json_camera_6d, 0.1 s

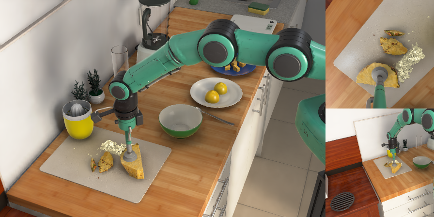R -103 152 1393, 2 79 61, -38 -56 74, 0. Camera 1014, -2 -79 -61
{"arm": {"position": [-0.103, 0.152, 1.393], "rotation": [-0.926, 0.247, -0.285, -0.376, -0.563, 0.736], "gripper": 0.000}}

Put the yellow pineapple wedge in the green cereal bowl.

{"arm": {"position": [-0.103, 0.147, 1.389], "rotation": [-0.926, 0.247, -0.285, -0.376, -0.561, 0.738], "gripper": 0.000}}
